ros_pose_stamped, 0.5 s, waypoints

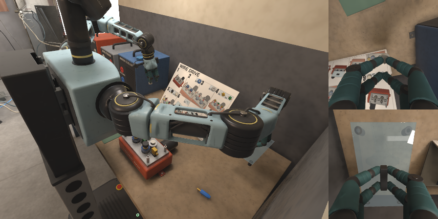R 537 -445 943, 1 0 -100, 1 100 0, 7, tips 19 -11 130, 19 13 131, -19 13 131, -19 -11 130. L 446 142 1019, 18 -6 -98, 31 95 0, 3, tips 18 12 129, 19 -7 129, -19 -7 131, -19 4 130. Base. Camera -104 -562 1456, 55 59 -58, 76 -65 6
right_pose: {position: {x: 0.5369, y: -0.4445, z: 0.9427}, orientation: {x: 0.007, y: 1.000, z: 0.001, w: 0.003}}
right_gripper: {position: 0.0070}
right_thumb: {thumb_x: 0.0187, thumb_y: -0.0105, thumb_z: 0.1301}
right_index: {index_x: 0.0186, index_y: 0.0127, index_z: 0.1309}
right_middle: {middle_x: -0.0186, middle_y: 0.0125, middle_z: 0.1306}
right_ring: {ring_x: -0.0186, ring_y: -0.0108, ring_z: 0.1303}
left_pose: {position: {x: 0.4459, y: 0.1423, z: 1.0189}, orientation: {x: 0.157, y: 0.983, z: -0.014, w: 0.095}}
left_gripper: {position: 0.0029}
left_thumb: {thumb_x: 0.0183, thumb_y: 0.0121, thumb_z: 0.1294}
left_index: {index_x: 0.0186, index_y: -0.0070, index_z: 0.1293}
left_middle: {middle_x: -0.0186, middle_y: -0.0069, middle_z: 0.1305}
left_ring: {ring_x: -0.0186, ring_y: 0.0042, ring_z: 0.1304}
base: {forward: 0.0000, left: 0.0000, turn_left: 0.000}

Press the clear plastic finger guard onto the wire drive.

right_pose: {position: {x: 0.5369, y: -0.4381, z: 0.9970}, orientation: {x: 0.006, y: 1.000, z: 0.001, w: 0.002}}
right_gripper: {position: 0.0000}
right_thumb: {thumb_x: 0.0187, thumb_y: 0.0145, thumb_z: 0.1147}
right_index: {index_x: 0.0186, index_y: -0.0257, index_z: 0.1041}
right_middle: {middle_x: -0.0186, middle_y: -0.0236, middle_z: 0.1050}
right_ring: {ring_x: -0.0186, ring_y: 0.0243, ring_z: 0.1049}
left_pose: {position: {x: 0.4460, y: 0.1422, z: 1.0192}, orientation: {x: 0.157, y: 0.983, z: -0.014, w: 0.096}}
left_gripper: {position: 0.0002}
left_thumb: {thumb_x: 0.0183, thumb_y: 0.0068, thumb_z: 0.1274}
left_index: {index_x: 0.0186, index_y: 0.0017, index_z: 0.1252}
left_middle: {middle_x: -0.0186, middle_y: 0.0059, middle_z: 0.1245}
left_ring: {ring_x: -0.0186, ring_y: -0.0088, ring_z: 0.1235}
base: {forward: -0.0001, left: 0.0000, turn_left: 0.000}
